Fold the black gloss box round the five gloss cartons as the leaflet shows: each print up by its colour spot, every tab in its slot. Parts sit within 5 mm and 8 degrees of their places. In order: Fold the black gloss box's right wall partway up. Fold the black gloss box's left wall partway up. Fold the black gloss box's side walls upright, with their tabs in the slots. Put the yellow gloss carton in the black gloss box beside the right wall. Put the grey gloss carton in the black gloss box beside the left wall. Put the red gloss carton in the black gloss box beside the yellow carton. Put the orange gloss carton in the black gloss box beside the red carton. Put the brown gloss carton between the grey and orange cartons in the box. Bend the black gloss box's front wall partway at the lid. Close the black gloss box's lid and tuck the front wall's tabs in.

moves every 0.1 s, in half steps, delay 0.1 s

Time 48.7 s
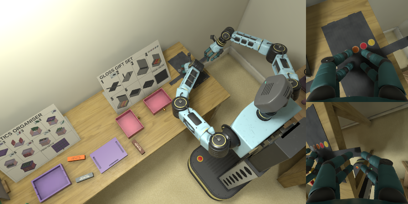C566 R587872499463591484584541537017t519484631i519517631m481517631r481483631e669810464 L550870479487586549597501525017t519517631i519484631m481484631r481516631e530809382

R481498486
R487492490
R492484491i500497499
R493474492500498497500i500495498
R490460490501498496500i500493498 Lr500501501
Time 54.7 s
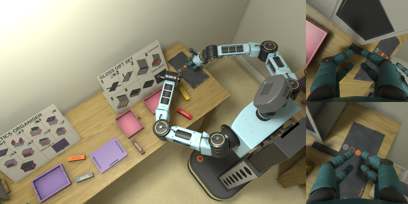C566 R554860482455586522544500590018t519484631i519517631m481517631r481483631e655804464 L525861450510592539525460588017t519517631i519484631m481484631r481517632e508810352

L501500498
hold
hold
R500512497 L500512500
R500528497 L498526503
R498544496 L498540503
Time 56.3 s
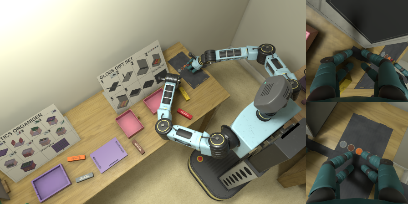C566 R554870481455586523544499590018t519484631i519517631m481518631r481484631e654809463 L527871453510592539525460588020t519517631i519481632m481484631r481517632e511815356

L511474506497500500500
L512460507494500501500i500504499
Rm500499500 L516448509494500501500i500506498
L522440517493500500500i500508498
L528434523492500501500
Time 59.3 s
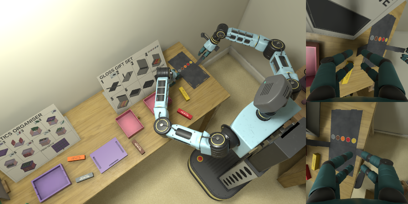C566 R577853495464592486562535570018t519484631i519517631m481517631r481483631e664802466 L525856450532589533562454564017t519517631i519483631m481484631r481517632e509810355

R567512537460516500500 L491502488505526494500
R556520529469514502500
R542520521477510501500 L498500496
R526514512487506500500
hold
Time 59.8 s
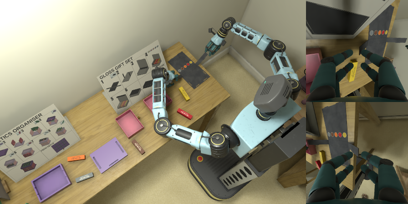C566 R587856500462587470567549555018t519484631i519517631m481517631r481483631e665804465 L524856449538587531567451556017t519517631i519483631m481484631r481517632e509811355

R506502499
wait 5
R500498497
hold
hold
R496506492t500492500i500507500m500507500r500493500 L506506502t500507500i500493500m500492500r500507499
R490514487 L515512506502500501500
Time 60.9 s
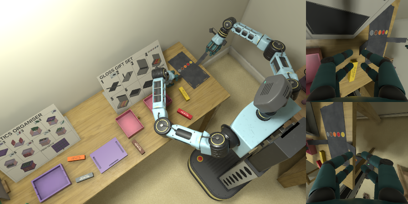C566 R588856500462587469568549555018t519483631i519517631m481517631r481483631e664805465 L524856449538587531567451556018t519517631i519483631m481484631r481517632e509811356

R483522482500498500500t500494500m500506500 L523522512r500506500
R480526480 L528526516
R481524481 L525524513r500501500
R486520485 L520518510
R493510490
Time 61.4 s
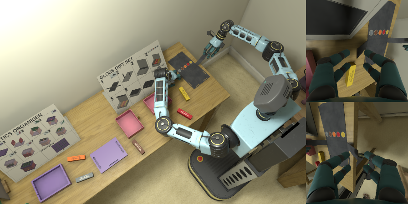C566 R584861498462587469567549555032t519476631i519524631m481524631r481476631e663807465 L528860452538587531567451555031t519524631i519476631m481476631r481524631e511813358

R498504493
L504500498
hold
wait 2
Rt500505500i500494500m500495500r500505500 Lt500495500i500505500m500504500r500495500
hold
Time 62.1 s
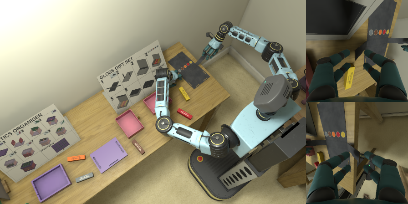C566 R584862497462587469567549555032t519476631i519524631m481524631r481476631e663807465 L529861452538587532567451555031t519524631i519476631m481476631r481524631e512813358

Rt500505500i500494500m500495500r500505500 Lt500495500m500504500
Rt500505500i500494500m500495500r500505500 Lt500495500i500505500m500504500r500495500
Rt500505500i500494500m500495500r500505500 Lt500495500i500505500m500504500r500495500
Rt500505500i500494500m500495500r500505500 Lt500495500m500504500r500495500
Rt500505500i500494500m500495500r500505500 Lt500495500i500505500m500504500r500495500
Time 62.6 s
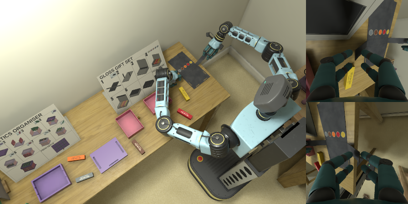C566 R584862497462587469567549555014t519485631i519515631m481516631r481484631e663807465 L529861452538587532567451555015t519515631i519484631m481482631r481516631e512813358

Rt500505500i500494500m500495500r500505500 Lt500495500i500505500m500504500r500495500
Rt500505500i500494500m500495500r500505500 Lt500495500i500505500m500504500r500495500
Rt500505500i500494500m500495500r500505500 Lt500495500i500505500m500504500r500495500
Rt500505500m500495500r500505500 Lt500495500i500505500m500504500r500495500
Rt500499500i500499499m500495500r500505500 Lt500499500i500500501m500504500r500495500
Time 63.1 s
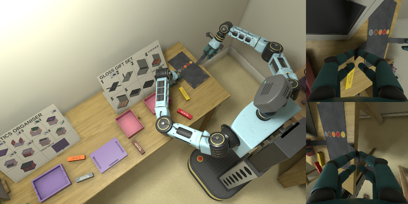C566 R584862497462587469567549555000t519491631i519508632m481509631r481491631e663807465 L529861452538587532567451555002t519508631i519490631m481488631r481509631e512813358

Rt500508496i500486493m500489495r500511495 Li500500499m500504500r500496500
Rt500515491i500474484m500478486r500522486 Li500500499m500504500r500497500
R496494495502500497500t500521488i500468478m500471479r500529479 L504494501498500503500m500504500
R491486488506500492500 L511486508494500508500t500499500i500501500m500503500r500499500
R481476481510500487500i500469478 L521476515490500513500t500491496i500514494m500512494r500487494
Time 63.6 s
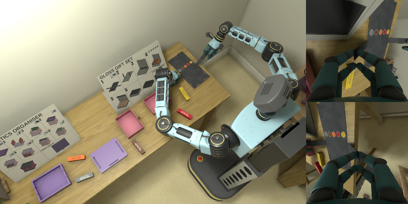C566 R583861497463588469568548556000t519493630i519506631m481505630r481495630e662807465 L530861453537588531568452556002t519508631i519489631m481492631r481506632e512812359

R475468474515500484500 L528468523487500518500t500483491i500525486m500523486r500476485
R465466467517500480500e469464505 L537464527483500522500t500479487i500531479m500530479r500469477
R459466462519500477500e459464502 L542466534481498523500i500530480r500470478
R454470458521500475500 L545472536479498525500t500481489
R454478458521500475500 L547478537479500525500
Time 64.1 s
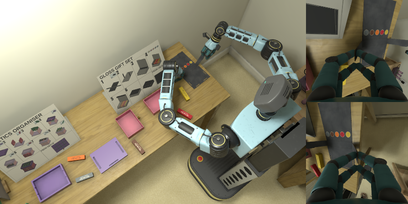C566 R578856492474594479573534560000t519493630i519505630m481505630r481495630e657801465 L536855458525594522573467560000t519504630i519492630m481494630r481504630e518806371

R457484458518500479500 L548484533483500522500i500529481
R465490459516500482500 L547490525485500521500
R481496459514500488500 L543496509491500516500
R501498461i500471480 L537498490496500512500
R520500460507498500500 L535502473501500508500
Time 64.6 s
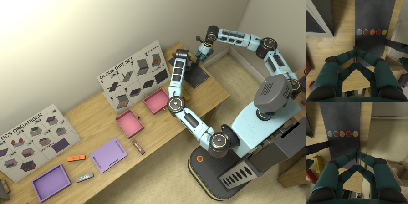C566 R571853484486599491576517562000t519493630i519504630m481505630r481495630e651797465 L544852463512599511576484563000t519505630i519493629m481494630r481504630e526801380

R532504457506498505500 L536506462505500506500
R537510453506500505500 L539512454506500505500
R541516451506500505500 L541520448506500505500
R540524450504500505500 L541528448505500504500
R540532450502500504500 L541534448i500525484
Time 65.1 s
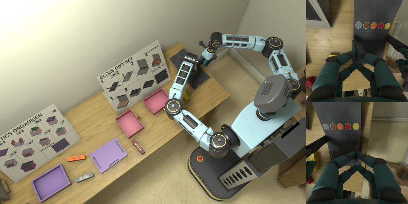C566 R577854476484599497576515564000t519493630i519504630m481505630r481495630e662798466 L551854456506599516577485563000t519503630i519495629m481494630r481504630e520803375

R537540453 L539542451
R537546457i500472482 L535548456
R532548464 L530548463
R528548469 L527546467
R521546475 L521544475
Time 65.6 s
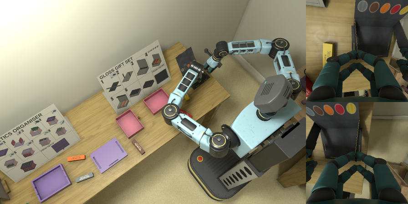C566 R584862468482598498576515564000t519493630i519504630m481505630r481495630e670801465 L558862447505598517577485562000t519502629i519497628m481494630r481504630e518807371

R516542482t500521488i500473482 L516542482
R510530487 L510530487
R506518492 L506520492
hold
hold
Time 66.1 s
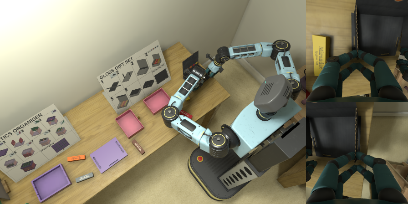C566 R586869465482598497576515564000t519493630i519504630m481505630r481495630e672803465 L560868444506599516577485562000t519503629i519497628m481494630r481504630e518810370

hold
hold
R499508494 L499506494
R500514493 L499512492
R500516493 L499516492
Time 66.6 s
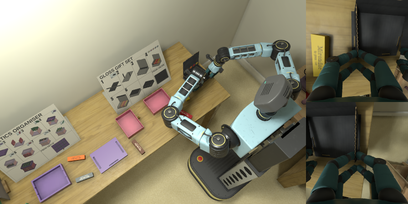C566 R586870465482598497576515564000t519492630i519504630m481505630r481495630e672804465 L561869444506599516577485562000t519504630i519496629m481494630r481504630e518810369

R500514493 L500514493
R501516496 L501516496
R501518496 L500518497t500480488i500525485
R501516498 L500516497
hold
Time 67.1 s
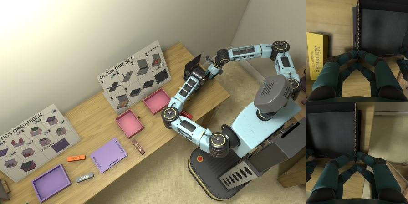C566 R586872464482598498576515564000t519493630i519504630m481505630r481495630e671805465 L561872443505598517577485562000t519506631i519495629m481494630r481504630e518812369

hold
R500508500
R500498497 L500498500498500499500
R500486497 L498488499
R500486497 L498486499
hold
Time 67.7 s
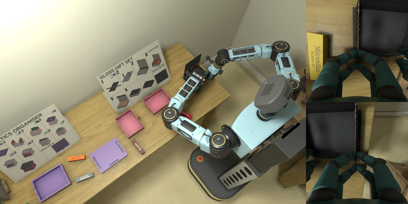C566 R586872464482598497576515564000t519492630i519504630m481505630r481495630e671805465 L560871443505598517577485562000t519506631i519494629m481494630r481504630e518811369

R502492497
Lt500478487
hold
L501500498
R501500498 L501502498
R500508497 L501510498
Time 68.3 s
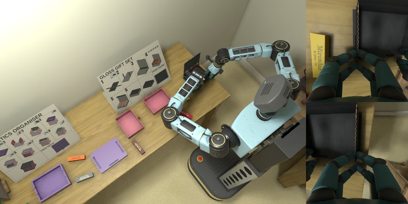C566 R586871464482598497576515564000t519492631i519504630m481505630r481495630e672804465 L560870443506598516577485562000t519506631i519494629m481494630r481504630e518811369

R500518497 L501518498
L501518498
hold
R500504500 L500504497
R500500500 L498502499
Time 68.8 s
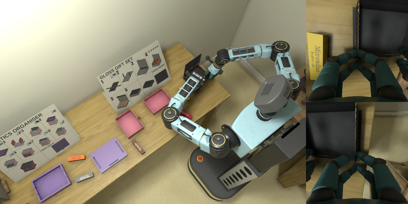C566 R586872464482598497576515564000t519492630i519504630m481505630r481495630e671805465 L561872443505598517577485562000t519506631i519494629m481494630r481504630e518812369

hold
Ri501473482
Lt500478486i501525485
L501502498
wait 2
Rt500517491i500479488m500478487r500521487 Lt500483490i501519489m500523486r500477485
Rt500506497i500492496m500492496r500508496 Lt500494497i500507497m500508496r500492496
Rt500499500i500501500m500501500r500499500 Lt500501500i500499500m500499500r500501500
Rt500497500i500503500m500503500r500497500 Lt500503500i500497500m500497500r500503500
Rt500495500i500505500m500505500r500495500 Lt500505500i500495500m500495500r500505500
Rt500492500i500512500m500508500r500492500 L500500497t500510500i500490501m500492500r500510500
Rt500494500m500510500r500492500 Lt500508500i500490501m500490501
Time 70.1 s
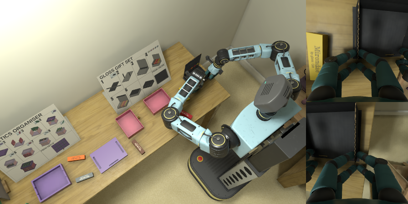C566 R586873464482598497576516564005t519488631i519508631m481508630r481491630e671805465 L561872443506598516577485562005t519510631i519490630m481491630r481508631e518812369

R500498497t500497500i500507500m500510501 Li500495501m500490501
R500496497i500502500m500509501 L500496497t500501500m500491501r500503500
R501486498m500507501 L500486497m500492501
R501472498m500506501 L500472497r500501500
R508450496m500501501 L501450488m500499501
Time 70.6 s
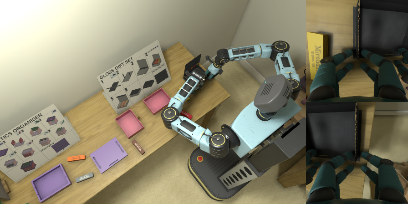C566 R586871464482598497576515564018t519483631i519517631m481519630r481484630e672804465 L560871443506599516577485562018t519517631i519483631m481480631r481516631e517811369

R516438492m500497500 L501436481m500503500
R520440490m500496500 L502438477m500504500
R519452491 L501452478
R512470494 L501470486
Re499486502
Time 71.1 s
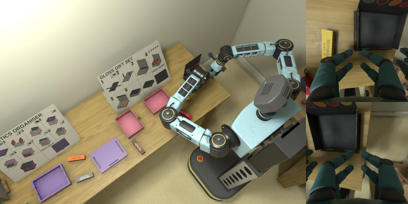C566 R589861463482598497576516564018t519483631i519517631m481517631r481484630e675801465 L561861440506598517577485562018t519517631i519483631m481482631r481517631e515807367

R502494497
hold
hold
hold
R492494487506502502500t500493500i500507500m500507500r500493500 L481490479502500504500
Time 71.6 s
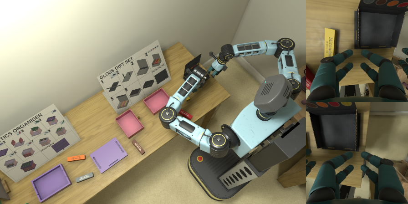C566 R590860463482598497576516564018t519483631i519517631m481517631r481484630e676799465 L561859440506598516577485562018t519517631i519483631m481483631r481517631e515806367

R482490477512506504500t500487500i500513500m500513500r500486500 L460480460504502508500
R468484459520508507500 L435466437504502511500
R458480446526512509500r500492500 L420458420505502514500
R451478439530514513500i500503500 L409452411505502516500
R446478435532516514500 L406450405505502516500
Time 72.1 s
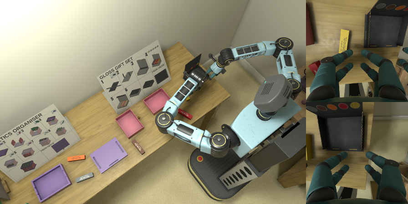C566 R584858457479597508578511561042t519470631i519529631m481529631r481471631e670799466 L550854430500598519578488561018t519517631i519483631m481483631r481517631e507803354

R447478434533516512500 L403450403504502518500
R446478432533516512500 L401448402504502518500
R447478434533514512500 L402448400504502518500
R447478434533514512500 L403450399504502518500
R449478437532514511500 L407450401505500516500
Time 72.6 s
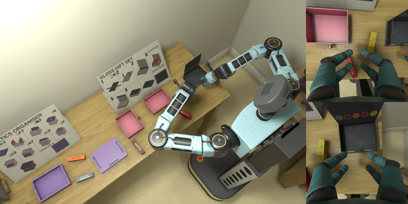C566 R573854445474591533584505554043t519470631i519529631m481530631r481470631e652798465 L531844412489596524580494560018t519517631i519483631m481483631r481517631e501797328

R453478443530514510500 L410454406505500516500
R465484454522510507500 L426460422505500514500
R475488467516508505500 L446470442502502511500
L468480466
L486490485499500504500
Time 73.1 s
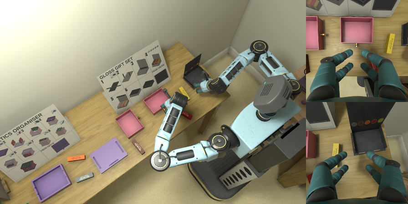C566 R565850436473583550588500548043t519470631i519529631m481530631r481470631e637798460 L515837396480594528581499559018t519517631i519483631m481483631r481517631e504793307

hold
R501500498502500501500
hold
hold
R503498500 B500501500
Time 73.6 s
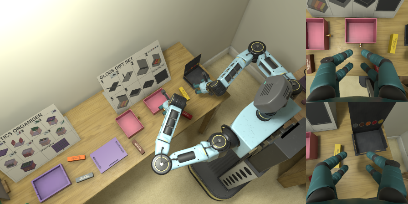C566 R564850435473582551588500547043t519470631i519529631m481530631r481470631e636798459 L513836395479594528581501559018t519517631i519483631m481483631r481517631e504793307

B500509500
B500523500
B500536500
L492502491 B500541500
B500538500
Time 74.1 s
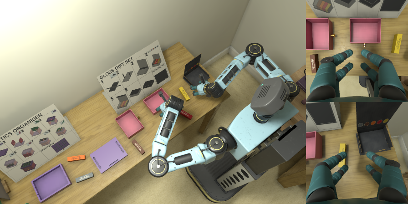C566 R556850429472582551588500547043t519470631i519529631m481530631r481470631e625798452 L505836389479594527581501559018t519517631i519483631m481483631r481517631e494793299

B500527500
hold
hold
hold
hold
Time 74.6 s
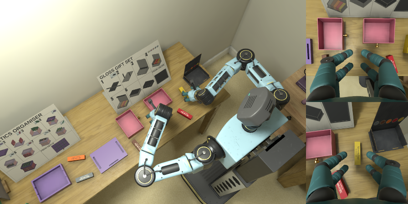C566 R549850425472582551588500547043t519470631i519529631m481530631r481470631e620798448 L498835384479594527581501559018t519517631i519483631m481483631r481517631e488793295

hold
hold
hold
hold
hold
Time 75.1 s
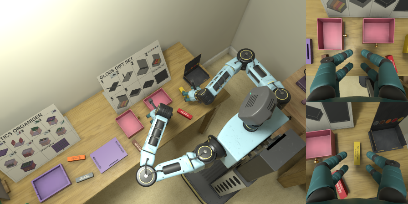C566 R548850424473582551588500547043t519470631i519529631m481530631r481470631e620798448 L497836383479594528581500559018t519517631i519483631m481483631r481517631e488793295

hold
hold
R499516502
R498536506
R496562509
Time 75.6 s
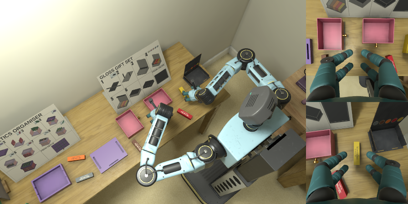C566 R548852424473582551588500547043t519470631i519529631m481530631r481470631e619799448 L497836383479594528581501559018t519517631i519483631m481483631r481517631e488793295

R494576511
R494578508
R494572508
R497554508
R499536504
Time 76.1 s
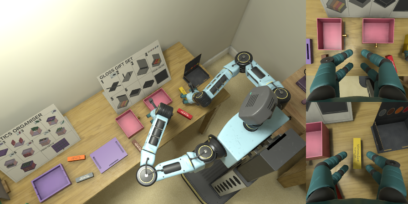C566 R546866426473582551588500547043t519470631i519529631m481530631r481470631e619805446 L497836383479594528581501559018t519517631i519483631m481483631r481517631e488793295

R502518504
R503508500
hold
hold
hold
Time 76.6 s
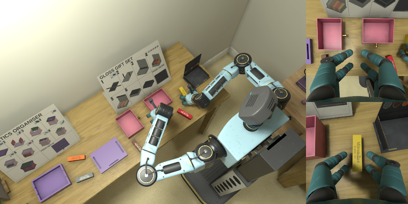C566 R546869426473582551588500547043t519470631i519529631m481530631r481470631e619806446 L497836383479594528581501559018t519517631i519483631m481483631r481517631e488793295

hold
hold
R503500502
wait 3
R503498500
hold
hold
Rt500505500i500495500m500495500r500504500
hold
Rt500505500m500495500r500504500
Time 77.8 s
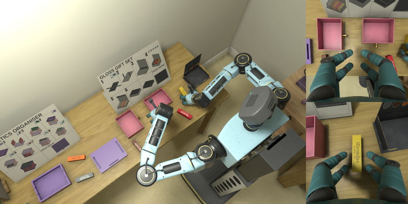C566 R546869427473582551588500547039t519473631i519527631m481528631r481472631e619806446 L497836383479594528581501559018t519517631i519483631m481483631r481517631e488793295

Rt500505500i500495500m500495500r500504500
Rt500505500m500495500r500504500
Rt500505500i500496500m500495500r500504500
Rt500505500i500496500m500495500r500504500
Rt500504500i500496500m500495500r500504500
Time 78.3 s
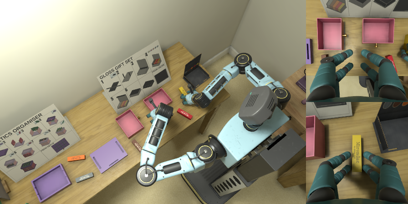C566 R546869427473582551588500547025t519480631i519521631m481521631r481478631e619806446 L497836383479594528581501559018t519517631i519483631m481483631r481517631e488793295

Rt500504500i500496500m500495500r500504500
Rt500505500i500496500m500495500r500504500
Ri500496500m500501500r500499500
Rt500505500i500496500
Rt500505500i500496500r500499500
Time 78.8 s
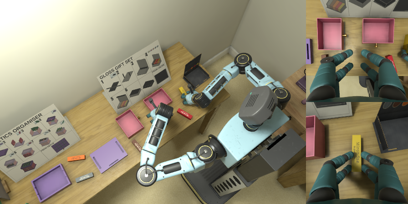C566 R546869427473582551588500547012t519487631i519515631m481518631r481479631e619806446 L497836383479594528581501559018t519517631i519483631m481483631r481517631e488793295

Rt500505500i500496500
Rt500505500i500496500
Rt500505500i500496500
Ri500496500
Ri500496500
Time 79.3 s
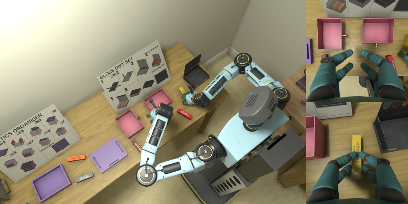C566 R546869427473582551588500547000t519495631i519510631m481519631r481479631e619806446 L497836383479594528581501559018t519517631i519483631m481483631r481517631e488793295

Ri500495500
Ri500499500m500499500r500501500
Rt500507496i500490495m500489496r500510497
Rt500501500i500496499m500495500r500504500
R503490500t500504499i500494498m500495499r500505499
R503472500t500512494i500481490m500482493r500518493
R506448505t500521487i500470480m500470483r500531484
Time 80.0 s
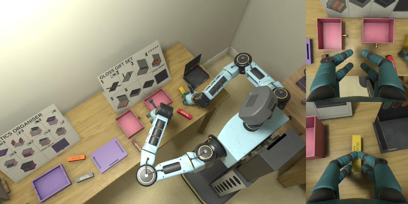C566 R546868427473582551588500547000t519496631i519507631m481516631r481481631e619805446 L497836383479594528581501559018t519517631i519483631m481483631r481517631e488793295

R513426510500498500500t500523485i500466476m500466480r500534481
R530420530500496500500t500522486m500467480
R557430554500492500500t500521486
R577448577500490500500
R592466591500488500500
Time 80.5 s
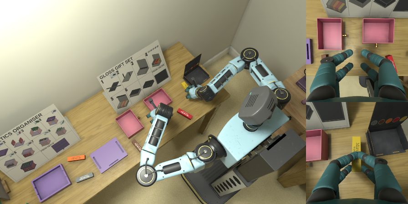C566 R553854434471582550586500551000t519497630i519507631m481515630r481482630e631798452 L497836383479594528581500559018t519517631i519483631m481483631r481517631e488793295

R600482597500488500500
R602496598500488500500
R601510595500488500500
R603520593500488500500
R591524582500490500500
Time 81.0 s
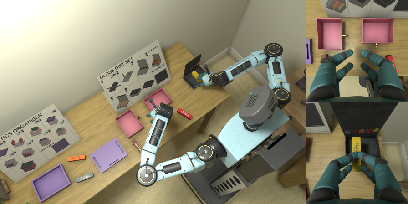C566 R572854453466582547581501558000t519497630i519507631m481515630r481482630e662795453 L497836383479594528581500559018t519517631i519483631m481483631r481517631e488793295

R574522565500492500500
R551516543501494498500
R528508523
hold
hold
